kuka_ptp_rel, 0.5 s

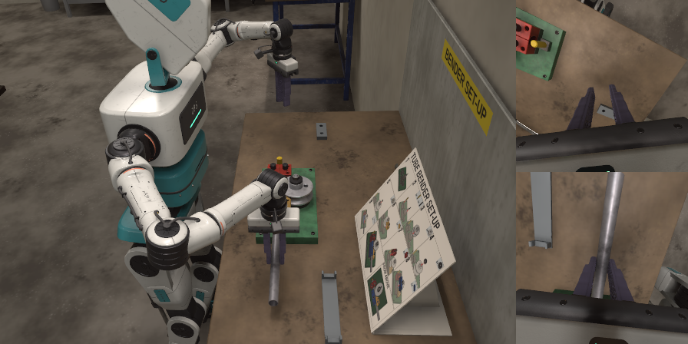R joints 85 54 -93 114 -95 86 -38, 411 -233 69, 0 0 -100, -99 -14 0, 24. L joints 119 86 -101 122 -79 104 78, 332 390 207, 1 0 -100, -66 75 0, 30. Torso joints 405. Base. Camera 602 -1100 1038, -20 77 -60, 98 21 -6

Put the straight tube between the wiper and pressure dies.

R: PTP_REL {A1 -0.17, A2 -9.20, A3 -0.42, A4 0.43, A5 -0.64, A6 0.18, A7 9.12}
R: GRIP(0.0)
L: PTP_REL {A1 -0.35, A2 0.18, A3 -0.30, A4 0.25, A5 -0.40, A6 -0.52, A7 -0.03}
SET_torso({t1 3.6})
